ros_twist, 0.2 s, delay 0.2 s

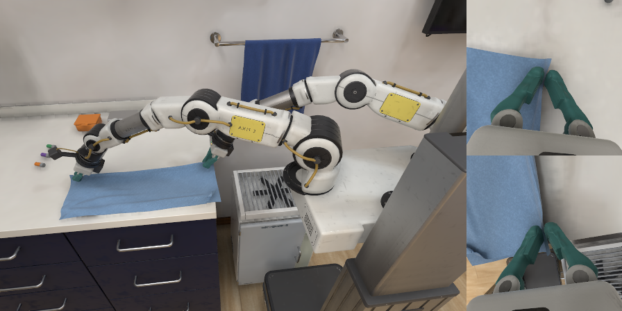R 267 437 935, -1 51 -86, 100 4 1, 2. L 251 836 934, 13 60 -79, 99 -4 14, 2. Camera -406 436 1523, 76 -10 -64, -12 -99 1

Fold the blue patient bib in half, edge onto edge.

right_twist: {linear: {x: 0.006, y: 0.002, z: -0.005}, angular: {x: -0.01, y: -0.02, z: 0.01}}
right_gripper: {position: 0.005}
left_twist: {linear: {x: 0.007, y: 0.001, z: -0.005}, angular: {x: 0.04, y: -0.02, z: 0.00}}
left_gripper: {position: 0.005}
